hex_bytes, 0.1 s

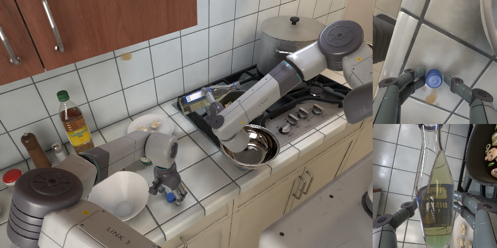R 47 618 850, -31 4 95, 25 97 5, 57, tips 0 -36 145, 12 38 147, -12 38 147. L -93 798 548, 0 100 -1, -83 0 56, 33, tips 0 25 144, 12 -25 146, -12 -25 146. Camera 1724, -3 66 75, 100 5 0

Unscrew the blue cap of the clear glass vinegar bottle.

7FE80A80980D7FB865AA580081A7F38008008008008008008027FC7928008008008D680082A8088007E18098007E7807
